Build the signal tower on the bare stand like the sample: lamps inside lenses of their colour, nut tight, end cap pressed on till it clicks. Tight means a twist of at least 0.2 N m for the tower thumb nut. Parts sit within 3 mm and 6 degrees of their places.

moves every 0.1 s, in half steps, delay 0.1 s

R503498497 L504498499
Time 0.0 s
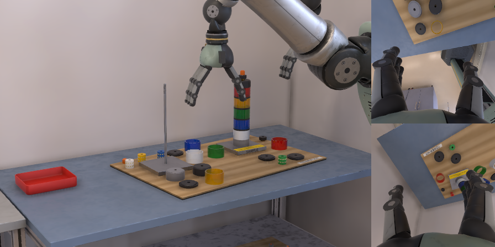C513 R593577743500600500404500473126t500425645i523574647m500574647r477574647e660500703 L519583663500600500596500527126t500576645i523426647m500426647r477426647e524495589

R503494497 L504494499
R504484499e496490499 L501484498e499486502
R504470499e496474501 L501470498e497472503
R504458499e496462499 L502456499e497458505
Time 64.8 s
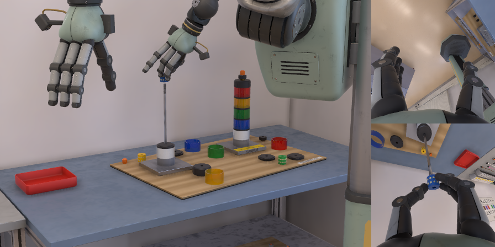C513 R482571710449585517453489412021t500482645i523512645m500520647r477578645e582506733 L457549517501600500540500592126t500576645i523426647m500426647r477426647e517462475

hold
hold
R500502500
R501504502
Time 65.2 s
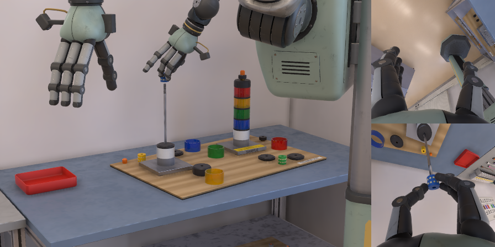C513 R482571710449584517453489412021t500482645i523512645m500520647r477578645e582506733 L457549517501600500540500592126t500576645i523426647m500426647r477426647e517462475

R502506501
R504508501
R504508499
R502506499
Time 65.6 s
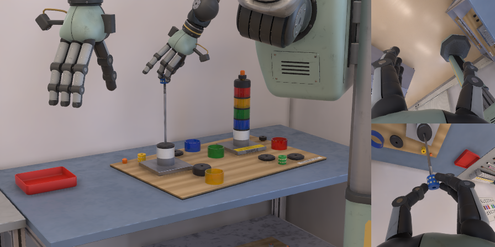C513 R482573711449584517453489412021t500482645i523512645m500520647r477578645e583507734 L457549517501600500540500592126t500576645i523426647m500426647r477426647e517462475

R502504499
hold
R502502499
R502504499
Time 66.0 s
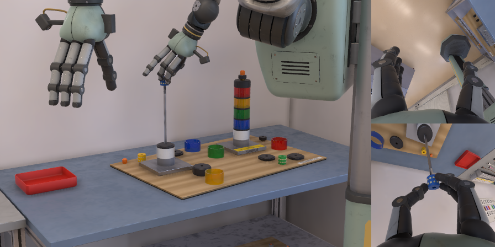C513 R482574711449584517453489412021t500482645i523512645m500520647r477578645e583507734 L457549517501600500540500592126t500576645i523426647m500426647r477426647e517462475

R504504499
R504504499
R502506499
R502508499
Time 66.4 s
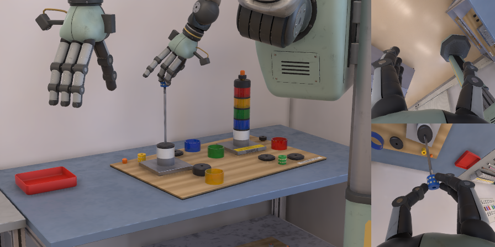C513 R482575711449584517453489412021t500482645i523512645m500520647r477578645e583508734 L457549517501600500540500592126t500576645i523426647m500426647r477426647e517462475

R502508499m500488496
R502510499
R502508499
hold
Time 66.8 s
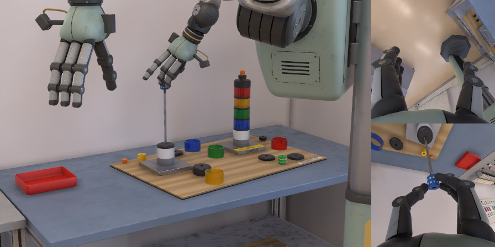C513 R482577711449584517453489412021t500482645i523512645m500520647r477578645e582509734 L457549517501600500540500592126t500576645i523426647m500426647r477426647e517462475

hold
hold
R502520501
R502546501499500498500
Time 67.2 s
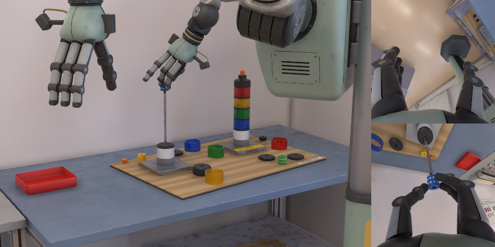C513 R482578710449584517453489412021t500481645i523512645m500520647r477578645e582509734 L457549517501600500540500592126t500576645i523426647m500426647r477426647e517462475

R502566501
R502576499
R504584499
R504584499e492528500
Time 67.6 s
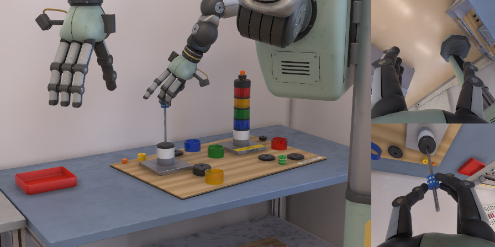C513 R482593711450585517453490412021t500481645i523512645m500520647r477578645e581514734 L457549517501600500540500592126t500576645i523426647m500426647r477426647e517462475

R504582499e489526499
R502578499499500502500e489524497
R502572499
R502562499
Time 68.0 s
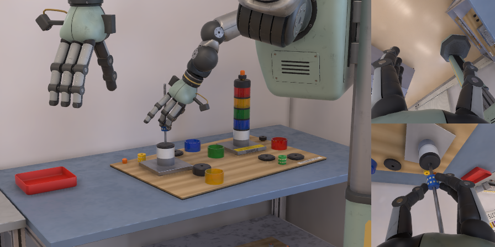C513 R482611711450585517453489413021t500481645i523512645m500520647r477578645e579519734 L457549517501600500540500592126t500576645i523426647m500426647r477426647e517462475

R504546499
R504530499
R502512499
hold
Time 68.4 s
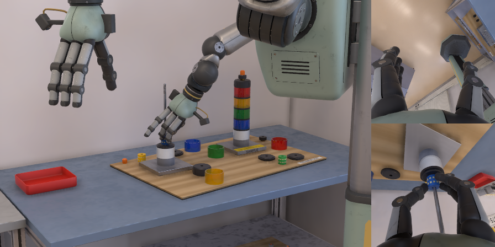C513 R482620711449584517453489412021t500481645i523512645m500520647r477578645e577524734 L457549517501600500540500592126t500576645i523426647m500426647r477426647e517462475

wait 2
R502502499t500505498m500491497
Rt500502499m500497499
R502502499t500499500m500501500
Ri500501500
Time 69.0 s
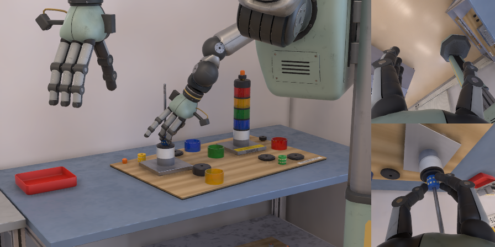C513 R482620711449584517453489412022t500481645i523512645m500521647r477578645e577524734 L457549517500600500540500592126t500576645i523426647m500426647r477426647e517462475

R502502499t500499500i500502500m500501500
Rt500499500
Rt500496500i500504500m500503500
R508496498t500492500i500511501m500507500r500508496
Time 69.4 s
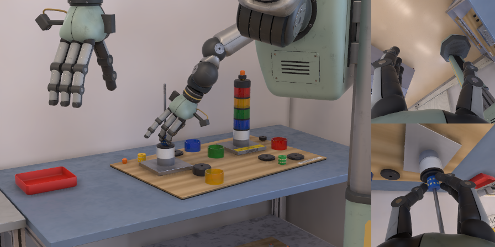C513 R482621711449585516453489412025t500480645i523513644m500522647r477578645e577524734 L457549517501600500540500592126t500576645i523426647m500426647r477426647e517462475

R532482488t500490500i500518502m500509500r500516491
R564468483499502498500t500488500i500517502m500510500r500517490
R590472493498510492500t500488500i500514501m500511500r500515490
R605484508494518487500t500487500i500512501m500511500r500511492
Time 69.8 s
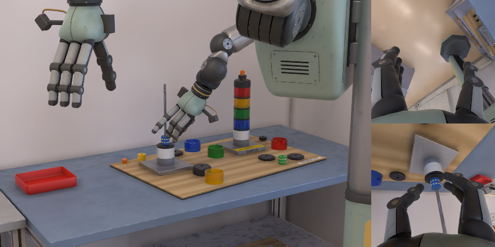C513 R491617708451585517452489413044t500470645i523530646m500532647r477593637e583523734 L457549517501600500540500592126t500576645i523426647m500426647r477426647e517462475

R606498524489522485500t500489500i500509500m500509500
R605510535486526481500t500493500m500505500r500504496
R600516541485528479500
R599516543483530480500r500501499
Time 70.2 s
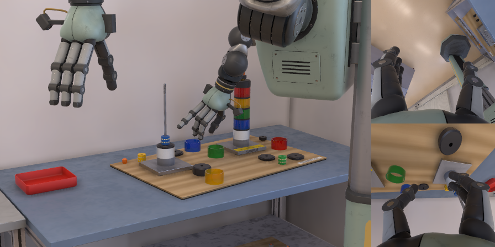C513 R514618714464592517436489424065t500459645i523540647m500541647r477601631e600521733 L457549517501600500540500592126t500576645i523426647m500426647r477426647e517462475

R597516544483530480500i500501500
R597516544482530481500
R599518543480530483500
R601518544481528485500e561500473
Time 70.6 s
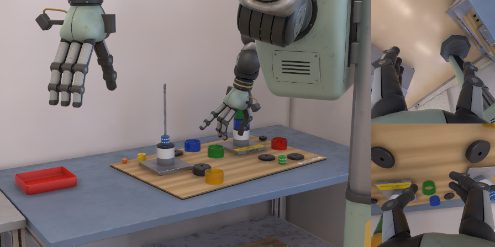C513 R535621724480598510420490442065t500458645i523541646m500541647r477602629e613520729 L457549517501600500540500592126t500576645i523426647m500426647r477426647e517462475

R599520543481526487500e555502475
R592522541482524489500e547506475
R575526534487518491500e533502484
R555526523493512496500
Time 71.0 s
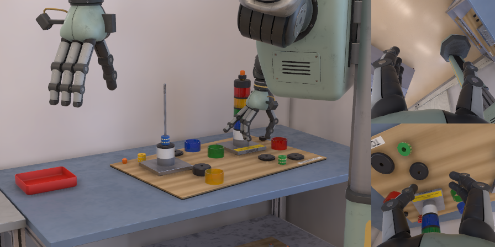C513 R556627733490599499409490459065t500458645i523541646m500541647r477602629e626520724 L457549517500600500540500592126t500576645i523426647m500426647r477426647e517462475

R528516510497506497500
R509504503
R501498498500500500500
hold
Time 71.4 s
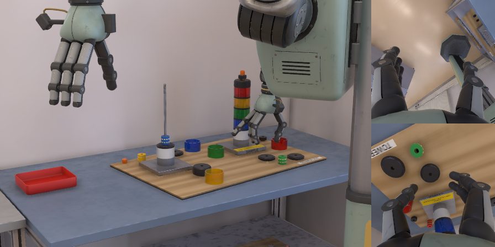C513 R561630735492600497408491463065t500458645i523541646m500541647r477602629e629520723 L457549517500600500540500592126t500576645i523426647m500426647r477426647e517462475

R501502498
R504520499
R506540498
R504550499
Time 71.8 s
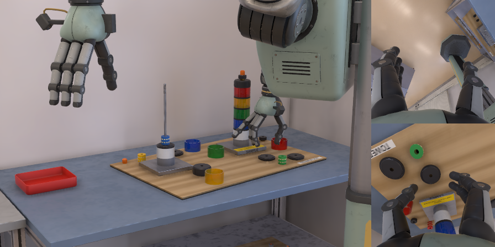C513 R561633735492600497408491463065t500458645i523541646m500541647r477602629e628520723 L457549517500600500540500592126t500576645i523426647m500426647r477426647e517462475

R503548497t500502500i500498500m500498500
R501538498t500501500i500499500m500500499
R504528499t500504500i500497500m500497500r500498502
Rt500501500i500499500m500499500r500501500
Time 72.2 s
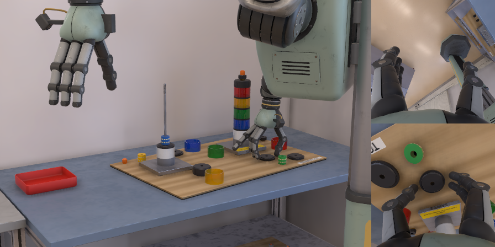C513 R561642735492600497408491463064t500459645i523540647m500540647r477602629e623521726 L457549517501600500540500592126t500576645i523426647m500426647r477426647e517462475

Rt500501500m500499500
R501508498t500505500i500497500m500496500r500499501
Rt500506500i500496500r500495504
R501508498i500496500m500496500r500494505
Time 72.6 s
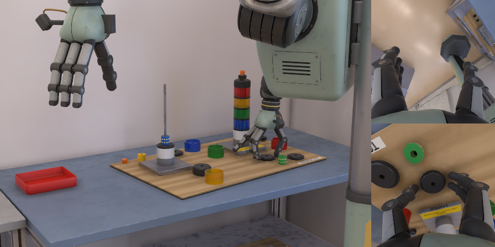C513 R562643735493600498407492463060t500460644i523538647m500538647r477601630e621521726 L457549517501600500540500592126t500576645i523426647m500426647r477426647e517462475

Rt500506500i500496499m500497499r500493505
Rt500507500m500497499r500494505
Ri500497500r500493505
Rt500507500m500498500r500493504
